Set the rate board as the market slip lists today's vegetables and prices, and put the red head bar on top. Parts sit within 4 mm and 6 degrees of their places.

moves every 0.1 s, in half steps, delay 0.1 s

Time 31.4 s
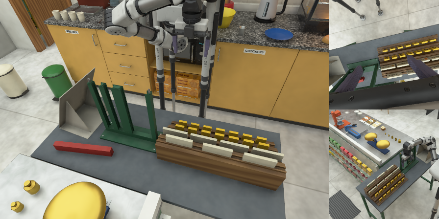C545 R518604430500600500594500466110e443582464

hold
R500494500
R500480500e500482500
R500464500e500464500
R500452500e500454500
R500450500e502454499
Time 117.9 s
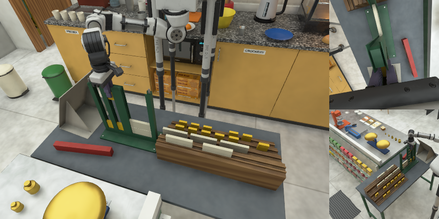C545 R435634408500600500466500406011e421591496

hold
hold
R500496500
R500490500
R500476500
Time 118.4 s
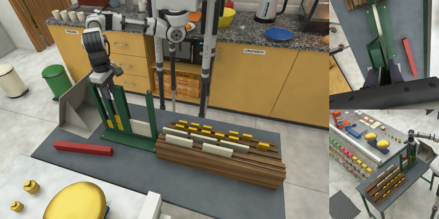C545 R435634408500600500466500406026e421591496

R502464499
R500452500
R500444500
R500444500
R500452500
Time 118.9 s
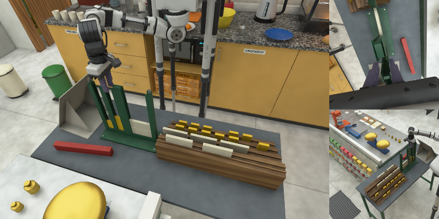C545 R435624408500600500466500406026e423586496

R502464499
R502476499
R500486500
hold
hold
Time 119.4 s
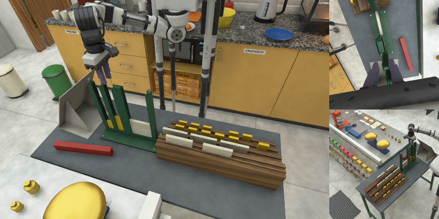C545 R436615408500600500466500406026e424582494

R499500498
R503498497
R509494497
R519490494
R528486490
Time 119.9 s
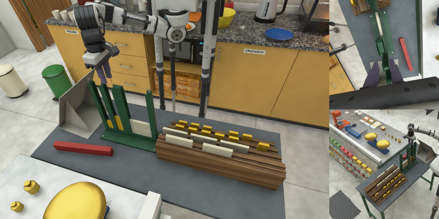C545 R437614408500600500466500406026e425582494

R542486486
R553488482
R566492478
R578496474
R590500474
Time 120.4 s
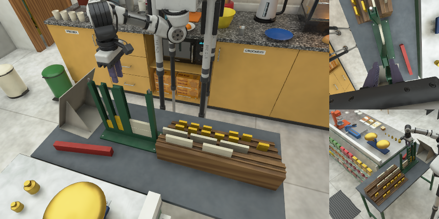C545 R450611403500600500466500406026e427578488

R600500472
R604500469
R605498469
R605498469
R604498469
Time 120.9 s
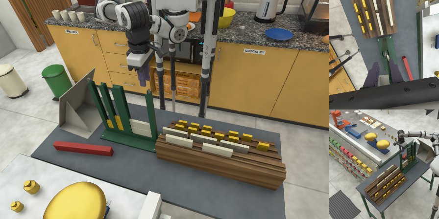C545 R477611395500600500466500406026e434574474

R604506469e538502430
R604514471e538518424
R603524474e541518429
R602532476
R600538477
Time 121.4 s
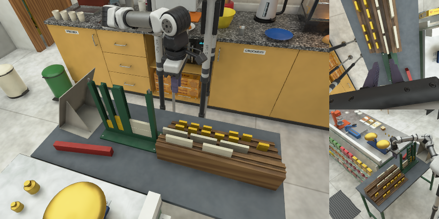C545 R505615388500600500466500406026e445575455

R600544477
R596550478
R594552479
R594552479
R594552479
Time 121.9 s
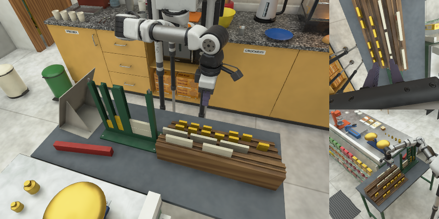C545 R531627382500600500466500406026e459578440

R592552477
R589552476
R591552476
R592552477
R594552479
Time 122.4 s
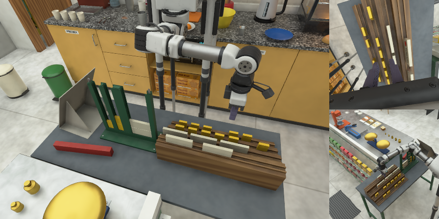C545 R555641376500600501466501406026e478585427

R594550479
R590550480
R583548483
R573548486
R561548488
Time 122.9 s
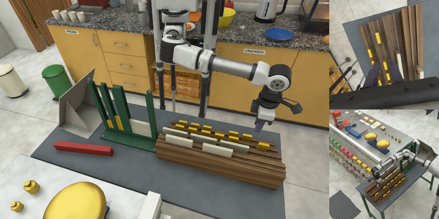C545 R579654371500600501466500406026e500593419

R549550488
R535554490
R523558494
R516558497
R510552499
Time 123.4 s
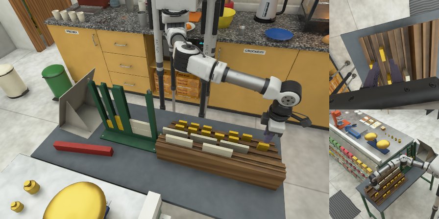C545 R589669369500600500466500406026e513602417

R504542499
R500538500
R498534501
R498532501
R500528500
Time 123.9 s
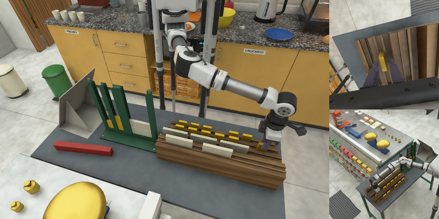C545 R590680369500600500466500406026e514608417

R500522500
R500514500
R500508500
hold
hold
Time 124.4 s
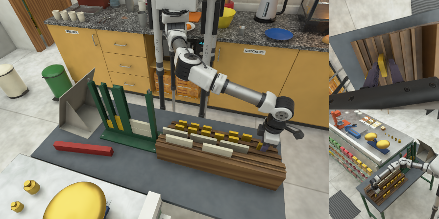C545 R590684369500600500466500406026e515611417

R500500500500500500474
hold
hold
hold
hold
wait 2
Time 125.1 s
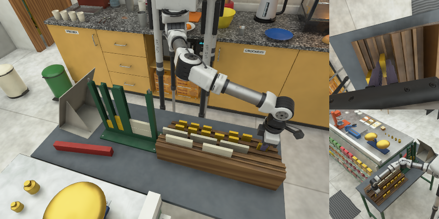C545 R590684369500600500466500406011e515611417

hold
R497494499
R497488499
R499478498
R499468496
R501458497
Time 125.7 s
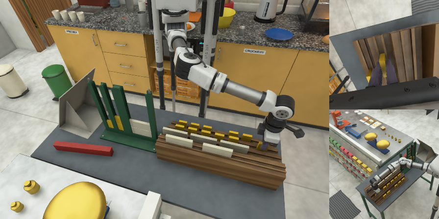C545 R590682369500600500466500406011e514609417

R503448501
R499436503
R491428503
R482426504
R475428506
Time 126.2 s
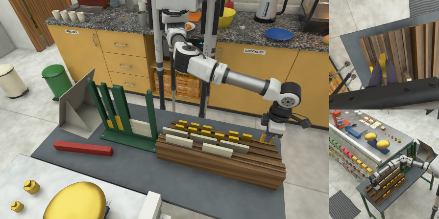C545 R589667369500600500466500406011e513602417

R465434508
R455438511
R441442512
R429442514
R417440516
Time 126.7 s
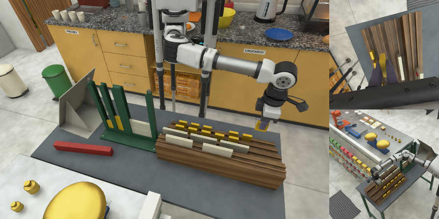C545 R579650371500600500466500406011e502592419

R410438520
R406438521
R408438521
R407438519
R410440520
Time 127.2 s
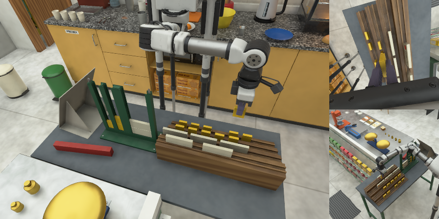C545 R555633376500600499466500406011e480582427

R407440519
R407442519
R410442520
R412442521
R408442523
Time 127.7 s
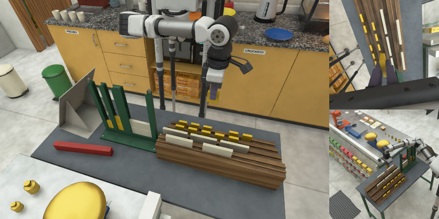C545 R531617381500600500466500406011e463575439

R403448524
R399458526
R398468528
R396476529
R395484531
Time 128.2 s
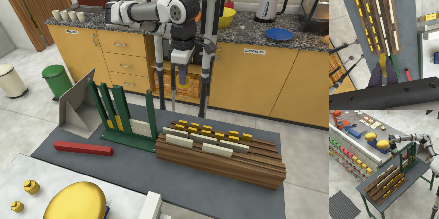C545 R505605388500600500466500406011e448572454

R393492532
R393500532
R395502531
R395502533
R396500535
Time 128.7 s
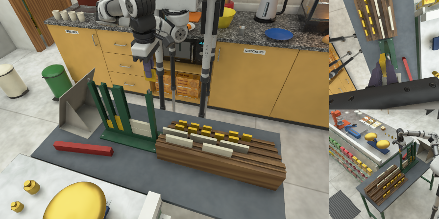C545 R477603396500600500466500406011e435576470

R393500534
R393502532
R393502532e483500561
R398500530e493482559
R408498527e495488548
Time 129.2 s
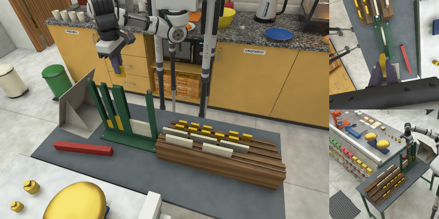C545 R448603405500600500466500406011e427579486

R421500522
R431506519
R443510517
R456514515
R465522510
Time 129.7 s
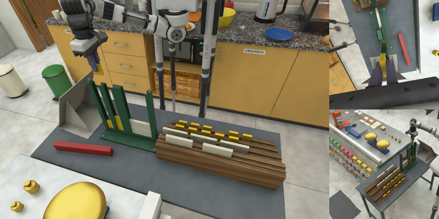C545 R428604411500600500466500406011e425580495

R474530505
R486534503
R494534502e498502513
R498526501e503490514
R498516501e503488509
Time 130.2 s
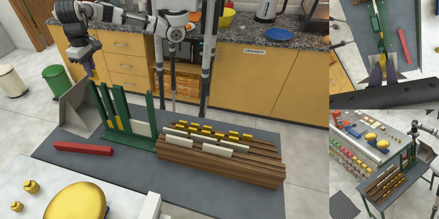C545 R422612413500600500466500406011e423583498

Re502492506
hold
hold
hold
R502504499
R504510499
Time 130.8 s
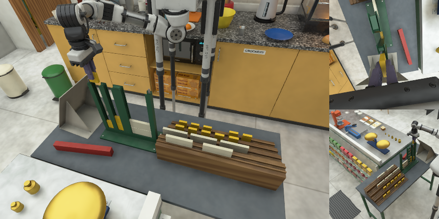C545 R422614413500600500466500406011e424581500

R504512499
R503512501
R501512502
R500512500
R500510500
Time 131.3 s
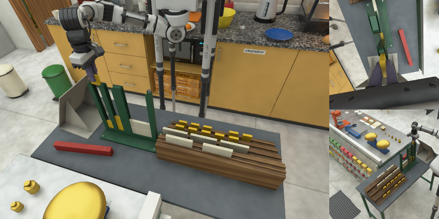C545 R423617413500600500466500406011e423582500

R500510500
R500512500
R500512500
R500512500
R500512500
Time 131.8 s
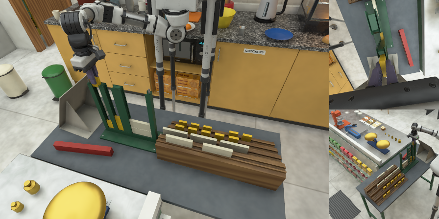C545 R423620413500600500466500406011e423584501

R500512500
R500512500
R500512500
R500512500
R502512499
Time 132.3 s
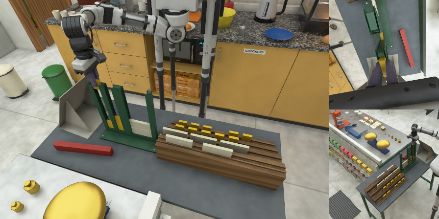C545 R423623413500600500466500406011e422585501

R502510499
R502510499
R502512499
R502512499
R502512499
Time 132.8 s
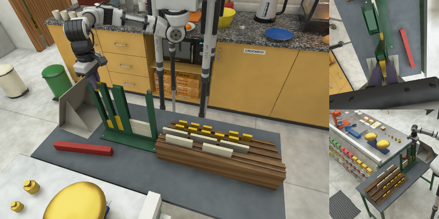C545 R423626413500600500466500406011e422587501

R502512499
R502514499
R501514497
R501512497
R501512497
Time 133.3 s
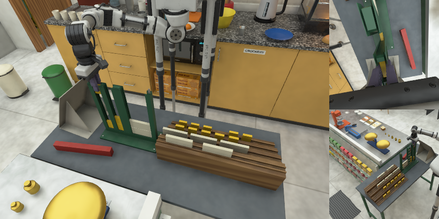C545 R423629413500600500466500406011e421588501

R500512500
R499512498
R499512498
R499512498
R499512498
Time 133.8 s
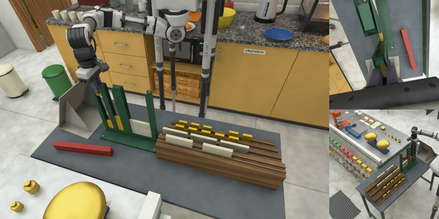C545 R423632413500600500466500406011e421590502

R499508498
hold
hold
hold
R499502498500500500515
hold
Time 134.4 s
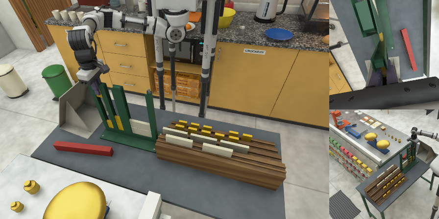C545 R423634413500600500466500406011e421590502

hold
hold
R498496501
R499490503
R501482502
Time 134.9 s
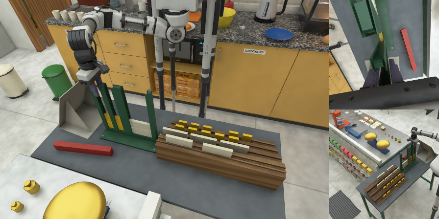C545 R422633413500600500466500406026e421590502

R500472500
R500458500
R502446499
R500442500
R500448500
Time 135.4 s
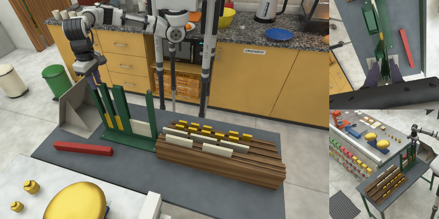C545 R422623413500600500466500406026e422586501

R498458501
R498472501
R500484500
hold
hold
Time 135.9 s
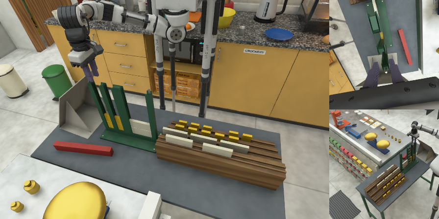C545 R422615413500600500466500406026e424582500

hold
R504498499
R509494497
R521490493
R530486488
R540484482
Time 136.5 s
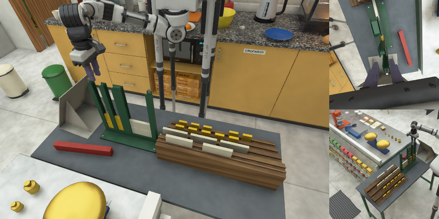C545 R425613412500600500466500406026e424581499

R550486474
R562492466
R575498460
R586502454
R593502450
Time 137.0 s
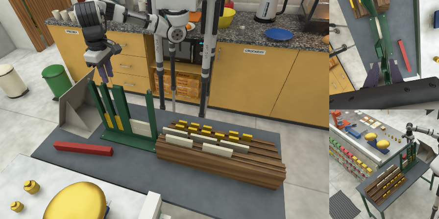C545 R441611403500600500466500406026e427578490

R596500446
R596500446
R594500447
R595500449
R593498450
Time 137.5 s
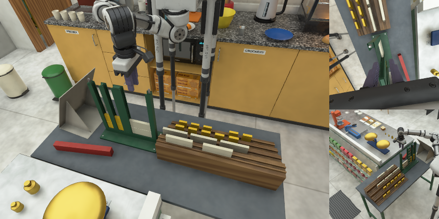C545 R467611390500600500466500406026e434575473

R591498450
R586502454
R581504458
R570512464
R559520468
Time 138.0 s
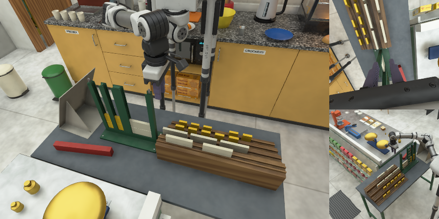C545 R490612377500600501466500406026e446573456

R548528473
R540536476
R532546481
R523556486
R516566490
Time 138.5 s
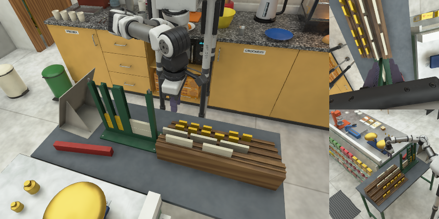C545 R501621371500600500466500406026e452576446

R509574495
R503580497
R499584498
R499576498
R499564498
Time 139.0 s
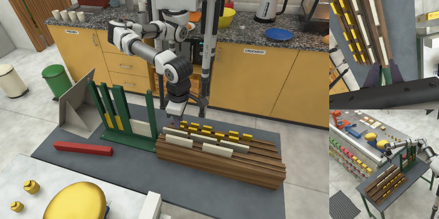C545 R502642370500600500466500406026e450585443

R500550500e495518497
R500540500e497510499
R500528500
R500516500
hold
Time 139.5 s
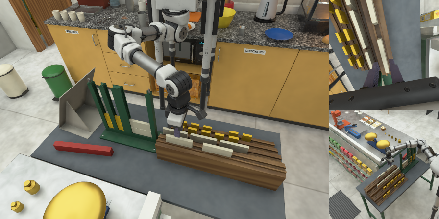C545 R503653370500600500466500406026e449590442

R500502500
hold
R500500500
hold
Re508472504
Re517446507
Re524434509
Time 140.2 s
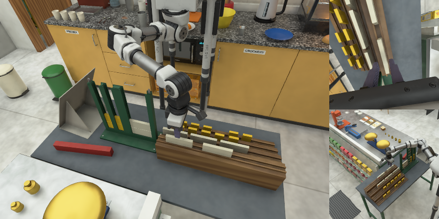C545 R502654370500600500466500406026e449588443

Re528436509
Re532438508
Re536442507
Re532454506
hold
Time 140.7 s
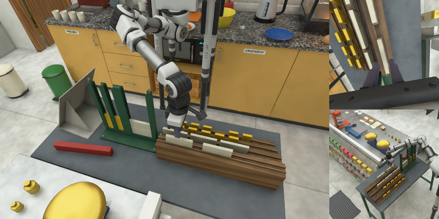C545 R502653370500600500466500406026e457572445

hold
hold
R500504500
R501510502e491512497
R501520502e485522494
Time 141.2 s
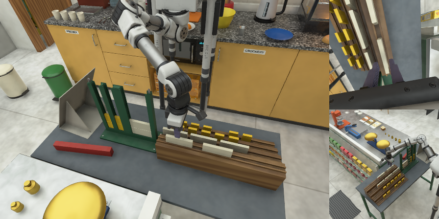C545 R502654370500600500466500406026e459569445

R500528500e485528492
R500532500e483534493
R501530502e481538494
R499528503e482536496
R499528503e485532494
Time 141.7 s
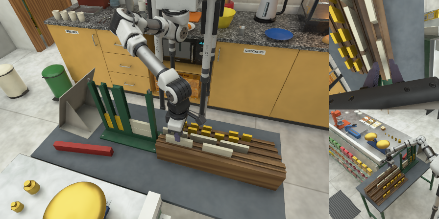C545 R503660370500600500466500406026e455577443

R500528500e490528495
R500526500e492526494
R500518500e494520496
R500512500
hold
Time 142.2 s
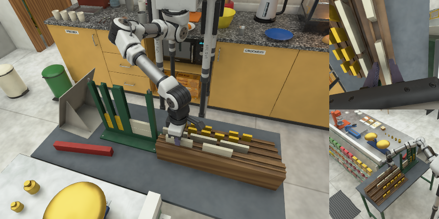C545 R502667370500600500466500406026e453584442

hold
R500500500500500500474
hold
hold
hold
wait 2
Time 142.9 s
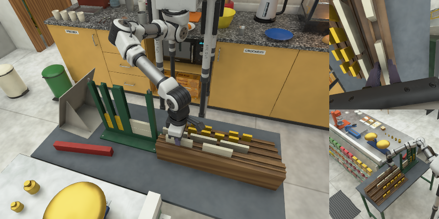C545 R502668370500600500466500406012e452585441

hold
hold
R500494500
R502488499
R500478500e495502504
R500470500e491510503
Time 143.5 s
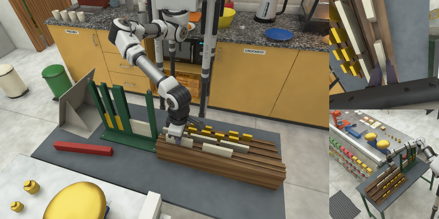C545 R503666370500600500466500406011e453584442

R498458501e490502508
R500446500e494498506
R502430499e496496506
R502418499e500488506
R500408500e499490504
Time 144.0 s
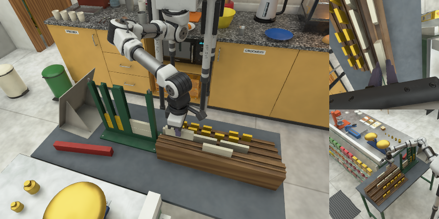C545 R503652370500600500466500406011e450585443

R500400500e504482505
R500394500e513466506
R500390500e517462507
R501398502e515480499
R499410503e514486497
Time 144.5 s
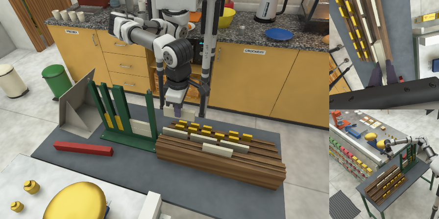C545 R503624370500600500466500406011e452578445

R492424503
R487434506
R483446512
R475456519
R466464524
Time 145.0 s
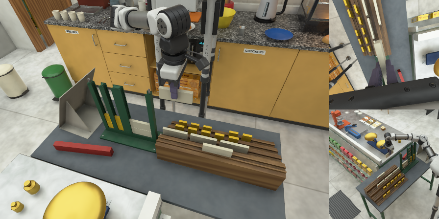C545 R500606372500600500466500406011e455573446

R457472529
R448482534
R440490541
R431498551
R424500557
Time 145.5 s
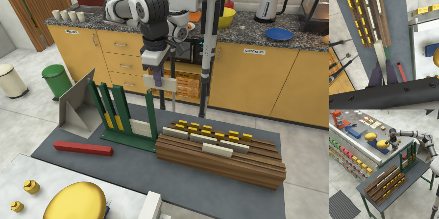C545 R486601381500600500466500406011e447570456

R426500555
R433502550
R442504541
R450506532
R460514526
